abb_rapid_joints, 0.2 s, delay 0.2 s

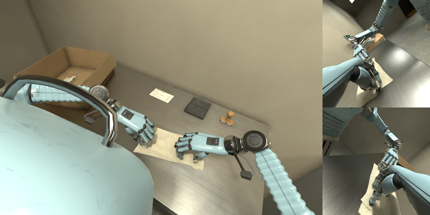R joints 58 56 -39 94 117 -75 -62, 477 -68 919, -1 4 -100, -20 98 4, 38, tips 16 62 128, 24 116 128, 7 117 128, -12 118 122, -28 120 106. L joints 50 87 -49 118 129 -43 -59, 431 133 922, 5 -7 -100, -15 99 -7, 0, tips 17 -83 124, 24 -99 127, 6 -99 126, -11 -96 122, -27 -100 106. Torso joints 332. Camera 135 -91 1462, 66 33 -68, 51 -85 9
T_ROB_R: MoveAbsJ [57.5,56.1,-39.4,94.2,116.5,-74.9,-61.6], vmax, fine, tool0;
T_ROB_R: g_MoveTo 38.3;
T_ROB_R: Set_thumb [15.9,62.0,128.1];
T_ROB_R: Set_index [24.3,116.4,127.6];
T_ROB_R: Set_middle [6.7,117.1,127.6];
T_ROB_R: Set_ring [-11.5,117.6,122.3];
T_ROB_R: Set_little [-27.7,120.3,106.4];
T_ROB_L: MoveAbsJ [50.0,86.7,-48.9,118.0,129.0,-43.0,-59.5], vmax, fine, tool0;
T_ROB_L: g_MoveTo 0.0;
T_ROB_L: Set_thumb [16.6,-83.1,124.4];
T_ROB_L: Set_index [24.1,-98.8,126.5];
T_ROB_L: Set_middle [6.5,-98.8,126.3];
T_ROB_L: Set_ring [-11.4,-96.3,122.2];
T_ROB_L: Set_little [-27.4,-99.7,106.1];
Set_torso [331.8];

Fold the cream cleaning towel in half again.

T_ROB_R: MoveAbsJ [57.2,56.0,-39.4,94.1,116.4,-74.9,-61.9], vmax, fine, tool0;
T_ROB_R: g_MoveTo 31.0;
T_ROB_R: Set_thumb [16.9,63.6,125.7];
T_ROB_R: Set_index [25.3,117.4,127.6];
T_ROB_R: Set_middle [6.7,116.4,127.6];
T_ROB_R: Set_ring [-11.5,117.9,122.3];
T_ROB_R: Set_little [-27.7,120.5,106.3];
T_ROB_L: MoveAbsJ [50.0,86.7,-48.9,118.2,129.0,-43.0,-59.5], vmax, fine, tool0;
T_ROB_L: Set_thumb [16.9,-84.5,123.1];
T_ROB_L: Set_index [23.8,-96.7,126.0];
T_ROB_L: Set_middle [6.5,-98.4,126.2];
T_ROB_L: Set_ring [-11.4,-96.2,122.2];
T_ROB_L: Set_little [-27.1,-99.8,106.0];
